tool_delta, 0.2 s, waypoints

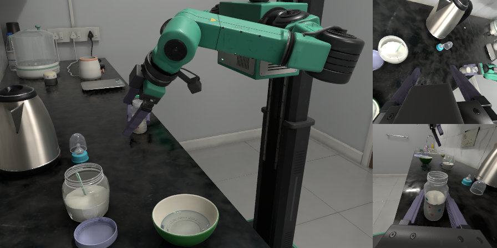R -156 396 989, 11 24 -96, -99 0 -11, 47. L -130 256 679, -52 76 40, -9 -51 85, 80. Camera 441, 0 38 92, 100 0 0

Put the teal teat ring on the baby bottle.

R500500499500500500495 L511533536502497521500
